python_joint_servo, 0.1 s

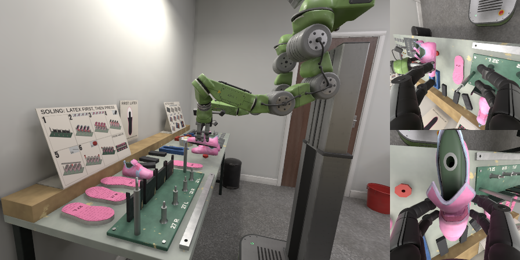R joints -1 -3 47 52 65 -115 -46, 531 -75 944, 2 45 -89, 3 89 45, 48, tips 18 -31 146, 18 33 146, -18 35 146, -18 -40 146. L joints 16 -25 78 54 93 -144 -35, 462 161 1053, 3 -57 -82, -3 82 -57, 85, tips 18 50 147, 18 -50 147, -18 -50 147, -18 50 147. Torso joints 847. Base. Camera 305 1008 1219, 24 -95 -18, -97 -25 5
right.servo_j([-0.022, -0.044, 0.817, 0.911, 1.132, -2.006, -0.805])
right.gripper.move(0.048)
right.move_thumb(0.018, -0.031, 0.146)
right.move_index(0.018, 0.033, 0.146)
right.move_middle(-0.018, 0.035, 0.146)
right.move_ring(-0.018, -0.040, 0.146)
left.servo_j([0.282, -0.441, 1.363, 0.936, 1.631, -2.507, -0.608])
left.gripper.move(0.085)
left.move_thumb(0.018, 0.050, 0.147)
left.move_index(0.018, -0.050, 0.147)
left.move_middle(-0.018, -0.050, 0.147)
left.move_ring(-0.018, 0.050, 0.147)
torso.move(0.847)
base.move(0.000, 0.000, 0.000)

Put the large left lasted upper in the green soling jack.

right.servo_j([0.089, -0.085, 0.869, 0.889, 1.431, -2.075, -0.847])
right.gripper.move(0.033)
right.move_thumb(0.018, -0.024, 0.144)
right.move_index(0.018, 0.021, 0.144)
right.move_middle(-0.018, 0.027, 0.145)
right.move_ring(-0.018, -0.027, 0.144)
left.servo_j([0.330, -0.482, 1.350, 0.900, 1.823, -2.433, -0.658])
left.move_index(0.018, -0.051, 0.147)
left.move_middle(-0.018, -0.051, 0.147)
left.move_ring(-0.018, 0.051, 0.147)
